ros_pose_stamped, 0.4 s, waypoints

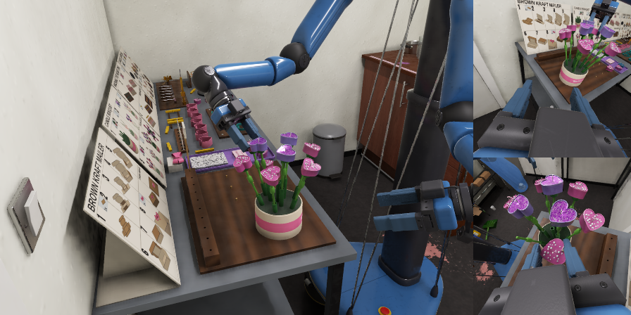R 573 41 237, -29 70 -66, 93 38 0, 42. L 438 391 205, 66 -66 -36, -71 -71 0, 73. Base. Camera 899 829 660, -30 -83 -48, -93 37 -6
right_pose: {position: {x: 0.5729, y: 0.0405, z: 0.2372}, orientation: {x: -0.508, y: -0.755, z: -0.230, w: 0.345}}
right_gripper: {position: 0.0417}
left_pose: {position: {x: 0.4384, y: 0.3910, z: 0.2048}, orientation: {x: 0.761, y: -0.316, z: 0.524, w: 0.215}}
left_gripper: {position: 0.0727}
base: {forward: 0.0000, left: 0.0000, turn_left: 0.000}

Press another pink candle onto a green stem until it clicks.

right_pose: {position: {x: 0.5718, y: 0.0418, z: 0.2346}, orientation: {x: -0.507, y: -0.753, z: -0.233, w: 0.349}}
right_gripper: {position: 0.0322}
left_pose: {position: {x: 0.4382, y: 0.3912, z: 0.2047}, orientation: {x: 0.761, y: -0.316, z: 0.524, w: 0.215}}
